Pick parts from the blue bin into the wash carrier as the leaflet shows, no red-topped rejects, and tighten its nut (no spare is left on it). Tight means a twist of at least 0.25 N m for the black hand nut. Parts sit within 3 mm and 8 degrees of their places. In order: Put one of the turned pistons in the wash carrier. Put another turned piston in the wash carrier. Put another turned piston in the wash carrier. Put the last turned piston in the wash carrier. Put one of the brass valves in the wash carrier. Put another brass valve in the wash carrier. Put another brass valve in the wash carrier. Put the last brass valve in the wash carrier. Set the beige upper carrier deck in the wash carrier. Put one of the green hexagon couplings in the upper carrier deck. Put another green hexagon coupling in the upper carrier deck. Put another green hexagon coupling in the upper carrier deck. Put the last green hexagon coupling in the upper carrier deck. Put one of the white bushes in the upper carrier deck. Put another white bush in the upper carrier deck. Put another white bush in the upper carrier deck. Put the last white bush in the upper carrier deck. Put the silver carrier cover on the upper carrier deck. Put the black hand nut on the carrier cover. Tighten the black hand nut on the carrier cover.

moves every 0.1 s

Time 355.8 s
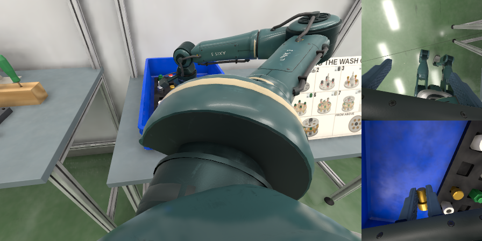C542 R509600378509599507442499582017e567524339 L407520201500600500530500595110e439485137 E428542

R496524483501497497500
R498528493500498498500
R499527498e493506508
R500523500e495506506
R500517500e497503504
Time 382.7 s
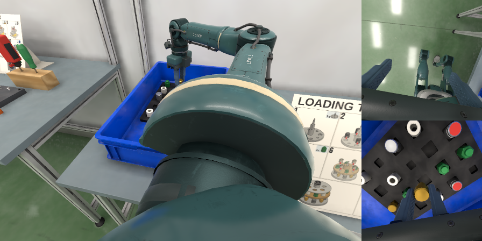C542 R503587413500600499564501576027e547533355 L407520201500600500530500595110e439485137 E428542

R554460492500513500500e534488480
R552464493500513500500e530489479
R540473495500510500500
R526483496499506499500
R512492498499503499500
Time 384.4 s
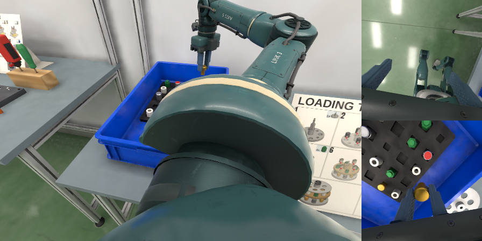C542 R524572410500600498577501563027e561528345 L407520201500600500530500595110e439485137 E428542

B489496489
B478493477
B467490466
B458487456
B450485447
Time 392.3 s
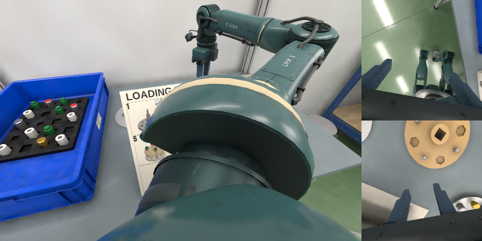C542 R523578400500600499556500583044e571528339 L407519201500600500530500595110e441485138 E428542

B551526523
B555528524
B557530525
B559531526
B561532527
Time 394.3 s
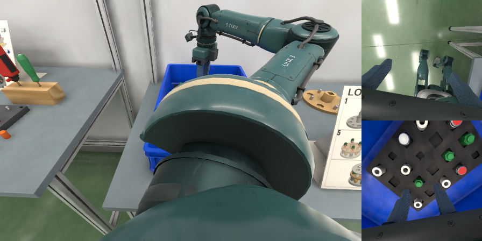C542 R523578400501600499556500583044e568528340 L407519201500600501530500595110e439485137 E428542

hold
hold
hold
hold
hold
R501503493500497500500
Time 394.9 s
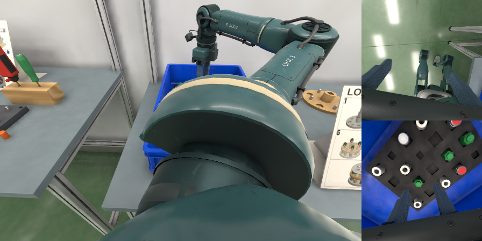C542 R523578400500600499556500583044e568528340 L407519201500600500530500595110e439485137 E428542

R503506485500494500500
R507510473500489500500
R509515464500485500500
R509522461500484500500
R508529465499485500500e518507476
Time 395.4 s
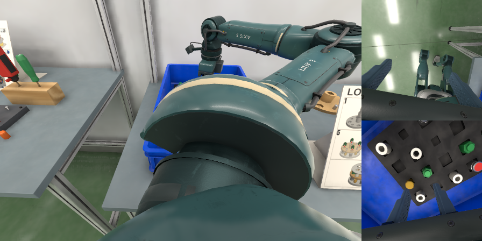C542 R527586385501600500536500593044e577527329 L407519201500600500530500595110e439485137 E428542

R505533474499489500500e512510484
R503534484500494500500
R502528492500497500500
R501520497
R500510500
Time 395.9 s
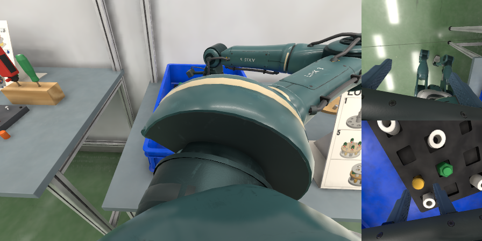C542 R529601376501600500525500597044e580531324 L407519201500600500530500595110e439485137 E428542

R500503500
hold
R500500500
R499501500
R497507498499500501500
R496514495
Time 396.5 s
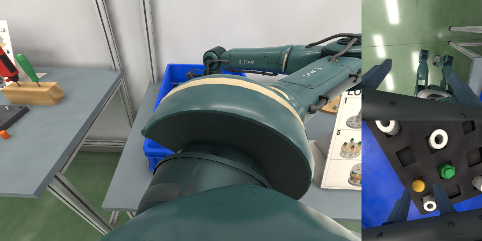C542 R528604376500600499525501597044e580531325 L407519201500600500530500595110e439485137 E428542

R497518496
R498518499500500500460e499505503
R499512500500500500460e499505503
R500504500500500500460e500502501
R501500500500500500465e500500500
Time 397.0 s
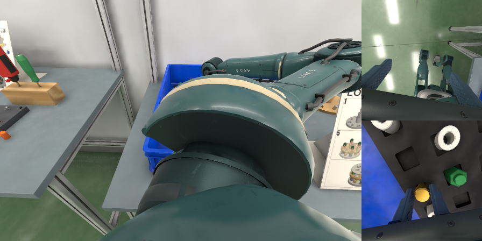C542 R527611375500600499525501597027e579533326 L407520201500600500530500595110e439485137 E428542

R500500500
hold
hold
hold
R499490500
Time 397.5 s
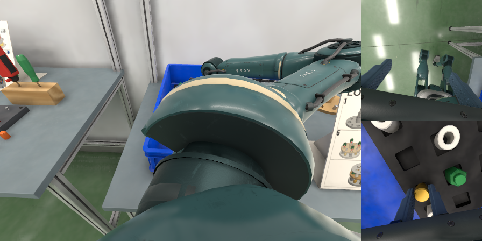C542 R527610375500600498525502597027e579533326 L407520201500600500530500595110e439485137 E428542

R498479500500499500500
R492465500500497500500e500496499
R483454500500495500500
R470451499500491500500
R460453498500487500500
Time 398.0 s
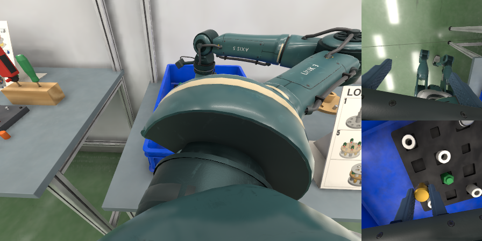C542 R517588375500600499514501599027e578530328 L407520201500600500530500595110e439485137 E428542

R455458498500486500500e478500529
R456463498500487500500e475505531
R467473499500490500500e477502525
R478482500500493500500e484499516
R490491500e492501508
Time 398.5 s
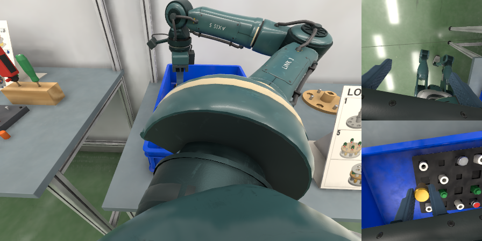C542 R500572374500600499495501600027e567530341 L407519201500600500530500595110e439485137 E428542

R497497500
R500500500
hold
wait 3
R501500500
hold
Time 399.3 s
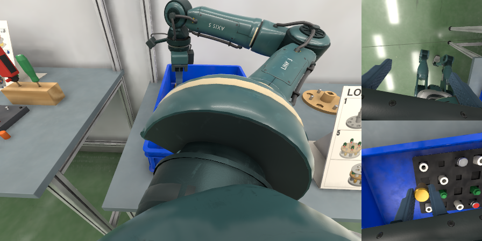C542 R500573374500600499495501600027e566530342 L407520201500600500530500595110e439485137 E428542

hold
hold
B499499500
B495498499
B490496499
B485494498
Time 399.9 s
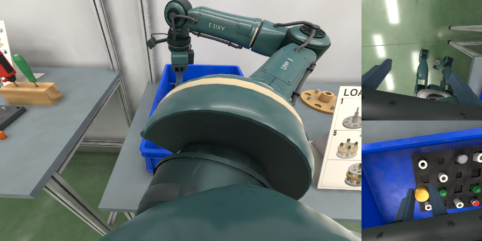C542 R500573374500600499495501600027e565530342 L407520201500600500530500595110e438485137 E428542

B479492497
B474490496
B470488496
B466486496
B461484495
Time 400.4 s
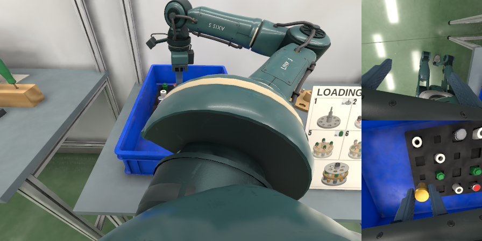C542 R500573374500600499495501600027e564530341 L407520201500600500530500595110e437485136 E428542

B456483494
B453482493
B450480493
B447479493
B443478493
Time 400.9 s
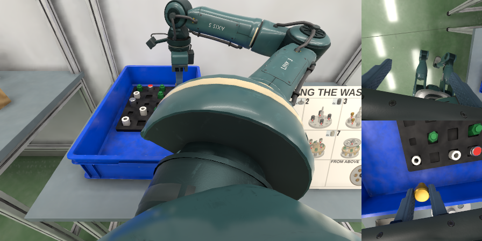C542 R500573374500600499495501600027e563530341 L407520201500600500530500595110e436485136 E428542

B440476492
B438475491
B436475491
B434475491
B433474491
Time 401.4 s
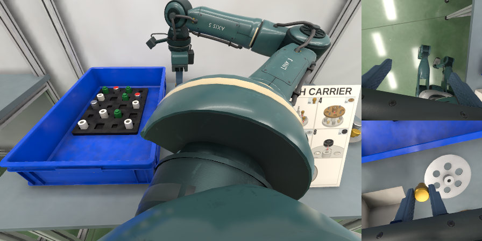C542 R500573374500600499495501600027e562530342 L407520201500600500530500595110e436485136 E428542

B433473491
B432473491
B432473491
B432473491
B433474491
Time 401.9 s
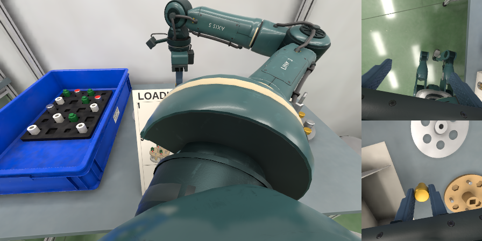C542 R500573374500600499495501600027e562530341 L407520201500600500530500595110e435485136 E428542

B435475491
B437475491
B438475492
B440476492
B443478492
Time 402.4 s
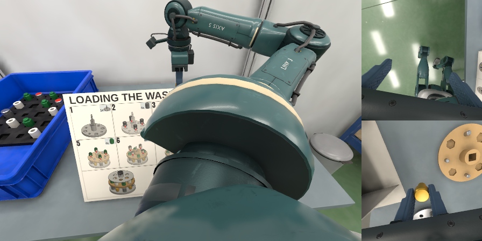C542 R500573374500600499495501600027e562530341 L407520201500600500530500595110e436485136 E428542

B446479493
B450480493
B453481494
B457483494
B461485495
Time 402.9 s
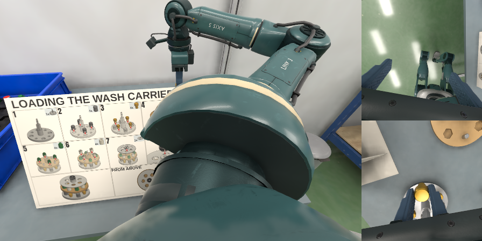C542 R500573374500600499495501600027e563530341 L407519201500600500530500595110e437485136 E428542

B466487495
B470488496
B475490497
B480492497
B485494498
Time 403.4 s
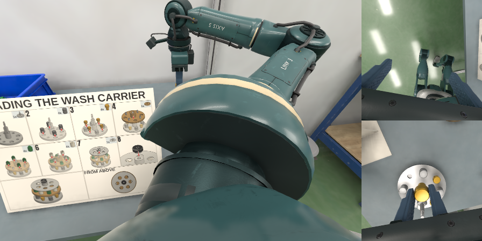C542 R500573374500600499495501600027e565530342 L407520201500600500530500595110e438485136 E428542

B490496499
hold
hold
hold
hold
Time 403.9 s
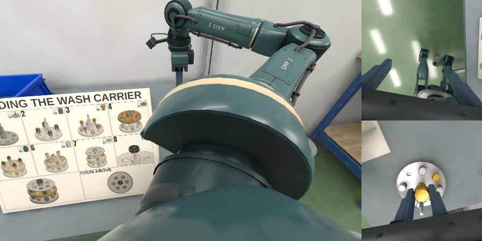C542 R500573374500600499495501600027e566530342 L407520201500600500530500595110e439485137 E428542

hold
R501509494500498500500
R502520488500495500500
R505534479500491500500
R507546472500488500500
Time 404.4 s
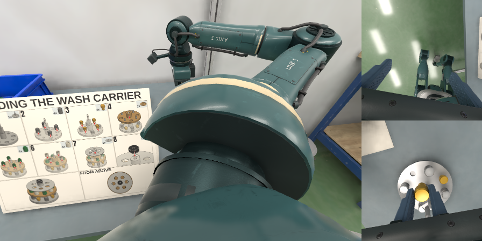C542 R501584367500600499485501599027e569530338 L407520201500600500530500595110e439485137 E428542

R506551474500489500500e510500489
R504548480500492500500e505503495
R502539488500496501500e501503499
R501527495500498501500
R500513499500499500500
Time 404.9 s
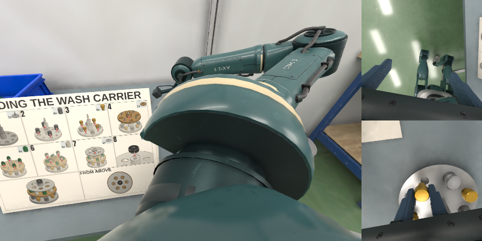C542 R503606360500600500475500597027e572530336 L407520201500600500530500595110e439485137 E428542

R500504500
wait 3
R500499500
R499499500
hold
R499499500
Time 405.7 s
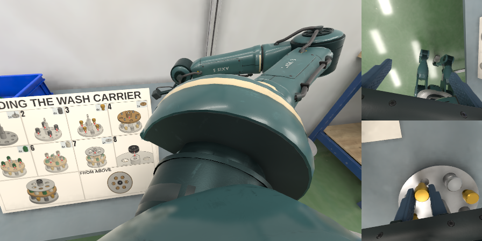C542 R503606360500600500475500597027e571530336 L407520201500600500530500595110e439485137 E428542

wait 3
R499500501
R498500503499500499500
R498502504
R498505504
R499507502
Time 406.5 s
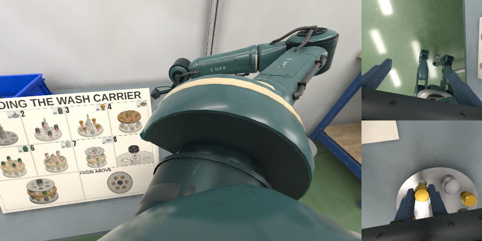C542 R502607361501600499475502597027e569530338 L407520201500600500530500595110e439485137 E428542

R499508500
R500509500
R500509499
R500506499
hold
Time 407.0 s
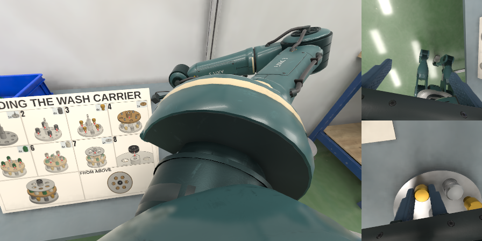C542 R501611362501600499475501597027e568530340 L407520201500600500530500595110e439485137 E428542

hold
R501501500499500500500
hold
hold
R501501499500500500511
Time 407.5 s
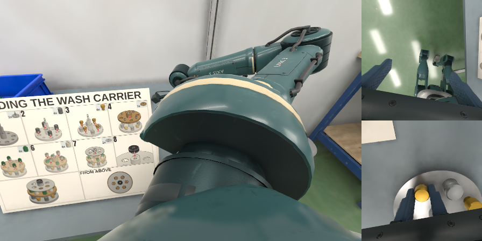C542 R501611362501600498475502597027e568531340 L407520201500600500530500595110e439485137 E428542

hold
hold
hold
R500498501
R499490501
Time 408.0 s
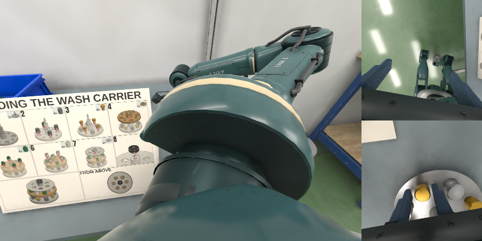C542 R502611361501600498475502597038e568530339 L407520201500600500530500595110e439485137 E428542

R497480503500501500500
R489470509500504500500e496503504
R479467517500507500534e488507513
R466476527500511500500e472510526
R454488536500515500500e457511535
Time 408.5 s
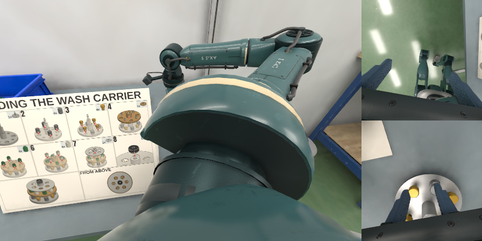C542 R492597369500600498485502599051e563533345 L407520201500600500530500595110e439485137 E428542

R448496541500516500500e447513536
R447500543501517500500
R447501543501518500500
R447501543501517500500
R447501543502517500500
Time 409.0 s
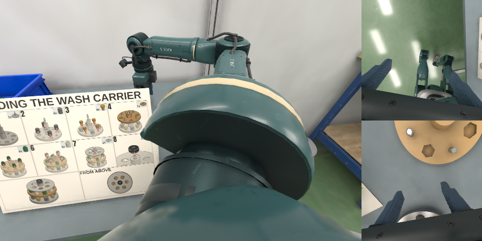C542 R464596392501600498517502598072e531540361 L407520201500600500530500595110e439485137 E428542

R449501541502517501500
R455503537501515501500
R463506531501512500500
R476511521502507500500
R488516511502504500500
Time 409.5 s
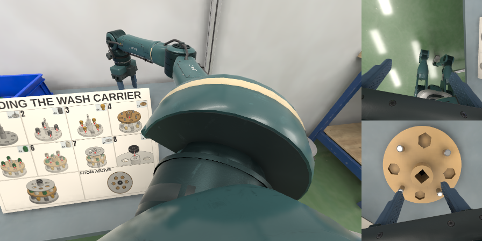C542 R442599409500600498541502591072e499545361 L407520201500600500530500595110e439485137 E428542

R497512505
hold
hold
hold
R496508502
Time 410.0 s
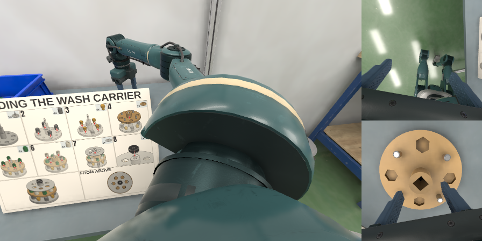C542 R441602410500600499542500591072e497546361 L407520201500600500530500595110e439485137 E428542

R493516503499500499500
R494521502
R498520501500500500460
R501512500500500500460
R501504500500500500460
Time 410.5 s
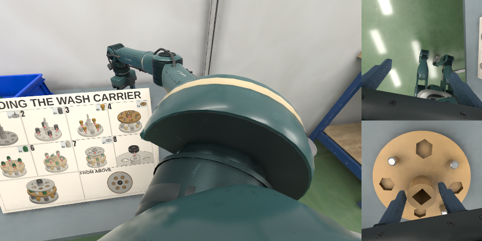C542 R439611411501600498542501591057e491549359 L407520201500600500530500595110e439485137 E428542

R500501500500500500460
R500500500500500500460
R500500500500500500490
R500500500500500500490
R500500500500500500490
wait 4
R500489500
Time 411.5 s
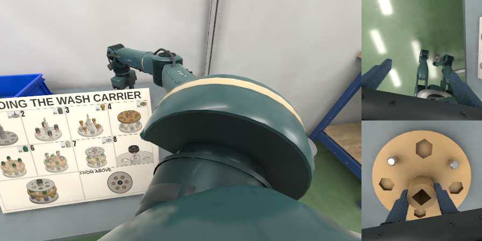C542 R439611411501600498542501591047e491549359 L407520201500600500530500595110e439485137 E428542

R502477500500499500500
R508459500500498501500
R516446499500497501500
R530444497501494500500
R543450496501491500500
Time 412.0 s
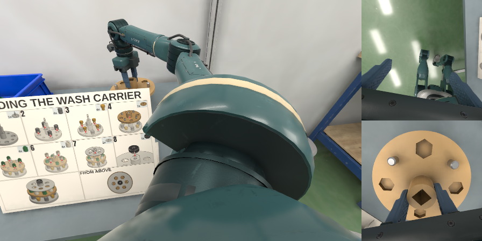C542 R449587410501600500535500594047e503542362 L407520201500600500530500595110e439485137 E428542

R555460496500488500500
R562468495500487500500
R565472494500486500500
R565474494500486500500
R563475494500486500500
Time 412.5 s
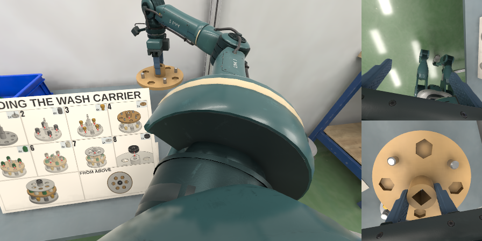C542 R482572407500600500510500600047e533538360 L407520201500600500530500595110e439485137 E428542

R558477495500487500500e541502487
R545482496500491500500
R529488498500494499500
R514493499
R504497499500499500500
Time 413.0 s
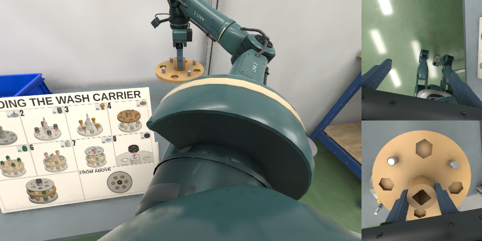C542 R500565406501600500497500600047e547538355 L407519201500600500530500595110e439485137 E428542

hold
hold
R504497491
R508498482
R514498472e527495484
R517498465e533487478
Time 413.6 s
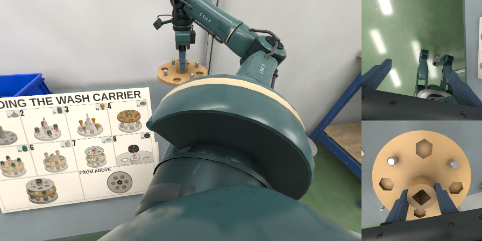C542 R503566399500600500496500600047e555538351 L407519201500600500530500595110e439485136 E428542

R519497461499500500500e535480473
R519497460e533476470
R519498461e531472466
R518498461e528476465
R516497465499500500500
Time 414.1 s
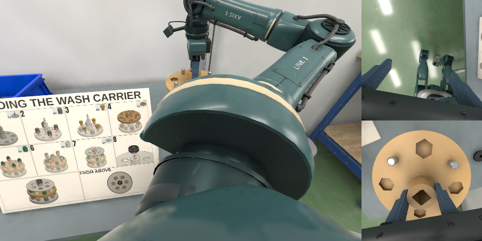C542 R513566378500600500497500600047e572526334 L407519201500600500530500595110e439485137 E428542

R514498471
R509502483
R504505492
R501508498
R500510500
